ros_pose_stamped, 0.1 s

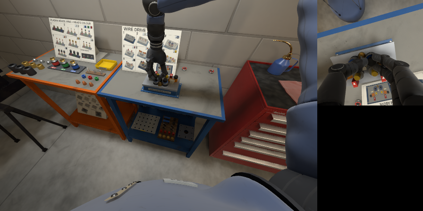R 704 -38 106, 0 0 -100, 60 80 0, 10, tips 0 -17 174, 15 14 177, -15 17 177. Base. Camera 132 -9 535, 63 -4 -77, -7 -100 0
pose: {position: {x: 0.7035, y: -0.0378, z: 0.1059}, orientation: {x: -0.319, y: -0.948, z: -0.001, w: 0.001}}
gripper: {position: 0.0103}
thumb: {thumb_x: 0.0000, thumb_y: -0.0170, thumb_z: 0.1745}
index: {index_x: 0.0152, index_y: 0.0142, index_z: 0.1767}
middle: {middle_x: -0.0152, middle_y: 0.0174, middle_z: 0.1773}
base: {forward: 0.0000, left: 0.0000, turn_left: 0.000}

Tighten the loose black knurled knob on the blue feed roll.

pose: {position: {x: 0.7041, y: -0.0387, z: 0.1063}, orientation: {x: -0.409, y: -0.913, z: -0.001, w: 0.002}}
gripper: {position: 0.0000}
thumb: {thumb_x: 0.0000, thumb_y: 0.0029, thumb_z: 0.1650}
index: {index_x: 0.0152, index_y: -0.0014, index_z: 0.1704}
middle: {middle_x: -0.0152, middle_y: -0.0016, middle_z: 0.1700}
base: {forward: 0.0000, left: -0.0001, turn_left: 0.000}
